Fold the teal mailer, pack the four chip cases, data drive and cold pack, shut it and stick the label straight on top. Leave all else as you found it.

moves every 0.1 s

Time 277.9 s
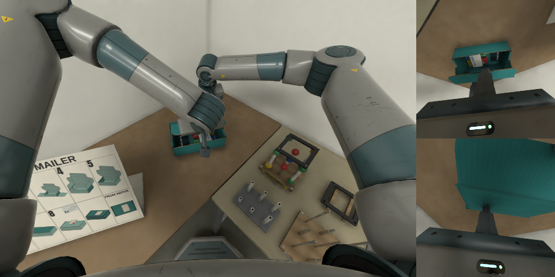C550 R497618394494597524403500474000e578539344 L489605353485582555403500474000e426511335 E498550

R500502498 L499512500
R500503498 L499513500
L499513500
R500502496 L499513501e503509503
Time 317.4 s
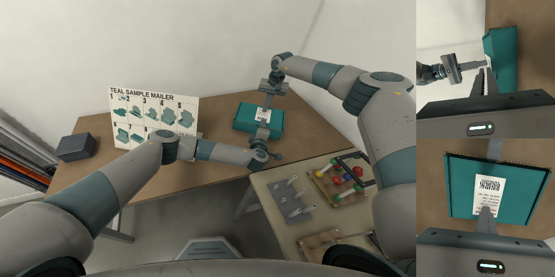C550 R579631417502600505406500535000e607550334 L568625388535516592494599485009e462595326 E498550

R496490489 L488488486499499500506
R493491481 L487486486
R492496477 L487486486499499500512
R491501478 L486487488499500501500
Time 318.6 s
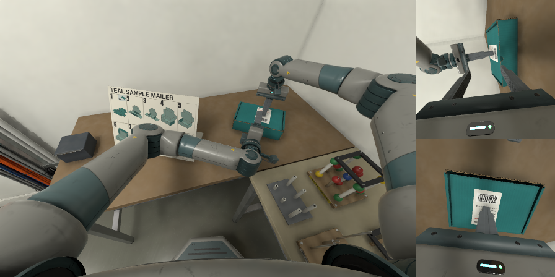C550 R575631409502600506406500535000e614550331 L555613377534520592492598481090e449591331 E498550

L495497498
R500499498
R500496497
R498492492
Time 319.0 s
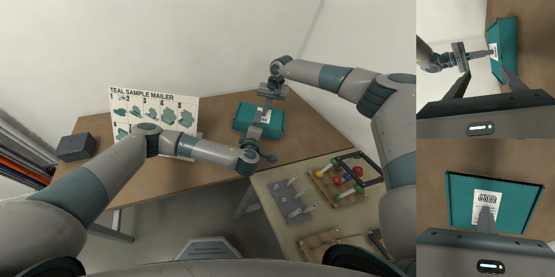C550 R575631408502600505406500535000e614549331 L554613377534521592492598481090e448591331 E498550

R496489487
R493490481
R491494477
R491501479
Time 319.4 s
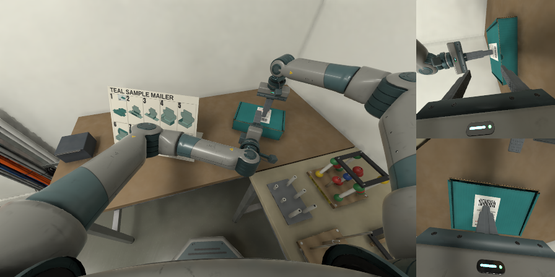C550 R574629403502600506406500535000e618548328 L554613377534520592492598481090e448591331 E498550

R493505484
R495508490
R498508495
R499507497
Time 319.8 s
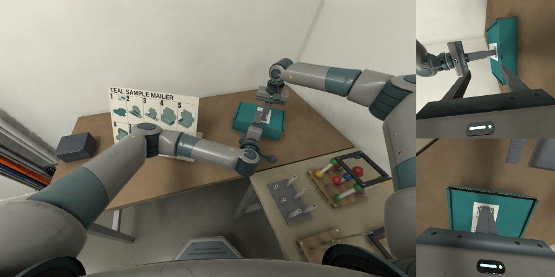C550 R572631399502600506406500535000e620549327 L554613377534520592492598481090e448591331 E498550

R500505498
hold
hold
hold
R500500499
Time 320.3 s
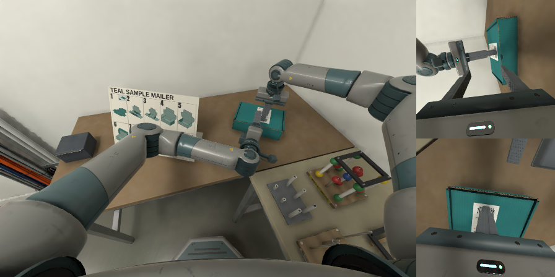C550 R572632399502600506406500535000e620549327 L554613377534520592492598481090e448591331 E498550

R500495499
R500490499e497493502 Le501500500
R500484499
R500478498
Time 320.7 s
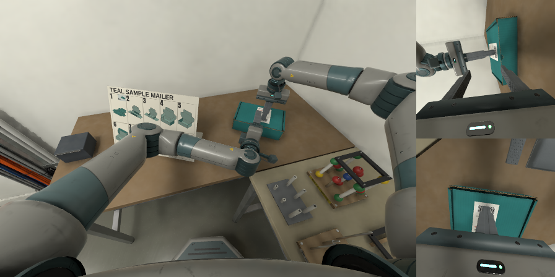C550 R572630399502600505406500535000e620547327 L554613377534521592492598481090e448591330 E498550

R502475497
R502481497
R501489498
hold
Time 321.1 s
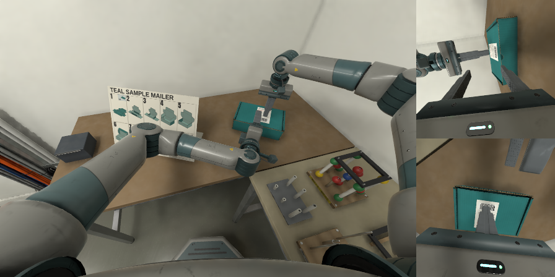C550 R573623399502600505406500535000e621544326 L554613377534520592492598481090e448591331 E498550

hold
L499499499
R499497499500500500506 L499498498499500500511
R500485498 L497496497
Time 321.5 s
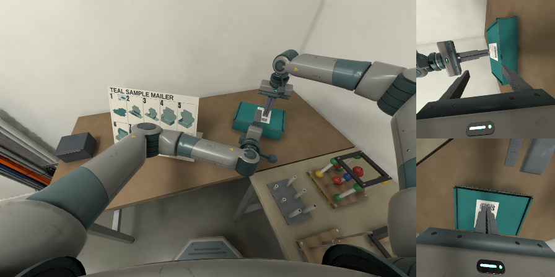C550 R573623399502600505406500535002e621544326 L554613376534521592492598481101e448591331 E498550

R503472496501500499525 L495493495498500500507
R509460492502500499500 L493490494498500501500e496492504
R515456488503500499518 L492487492497500501504
R522455484503500499500 L492486491
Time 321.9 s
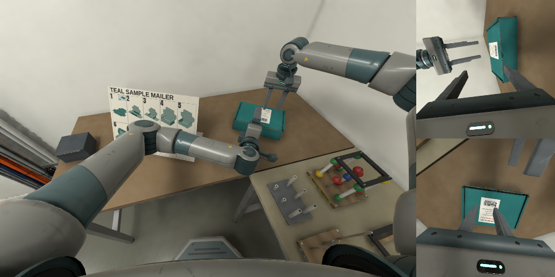C550 R576612397503600507406500535045e625539323 L552610375534523591491597478109e447589332 E498550

R526457481503500499518 L492486489497500501503
R528459478502500499500 L491487490
R528461477502500499519 L490486491498499501504
R528461477502500499500 L491487492498499501500
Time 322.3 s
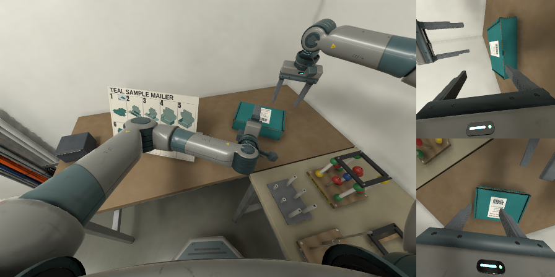C550 R586597390504599511406500535082e634533315 L549605372533527590490596475116e445587333 E498550

R529463478502500498521 L492487492498500501503
R529466479503500498500 L493489493498500500500
R527470480503500498525e518489476 L493490494498500500509
R522475483 L494491495498500500500e498493503
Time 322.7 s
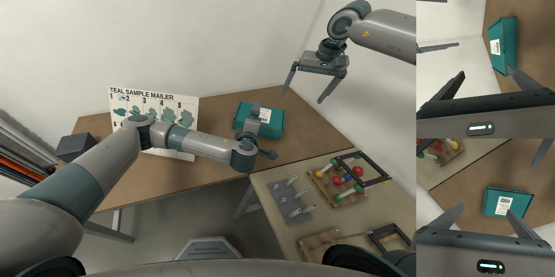C550 R596586383506599515406500535128e641529306 L547602370533529590490596472128e444585334 E498550

R518480486502500499500 L495492495498500501500
R510488491 L496494496
R504494495
hold
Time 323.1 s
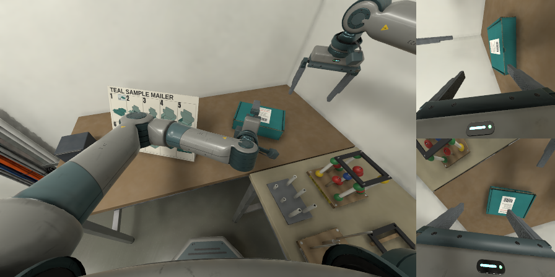C550 R600582380506598516406500535128e645527301 L546600369533531589489595471128e443583335 E498550

hold
R499499499
L499499499
hold
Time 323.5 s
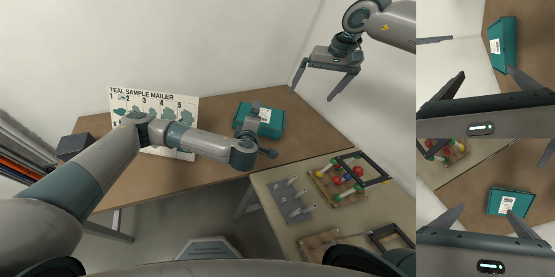C550 R600582380506598516406500535128e645527301 L546600369533531589489595471128e443583335 E498550

hold
hold
hold
hold
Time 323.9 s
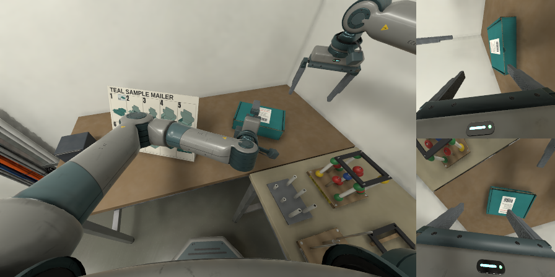C550 R600582380506598516406500535128e645527301 L546600369533531589489595471128e443583335 E498550

done
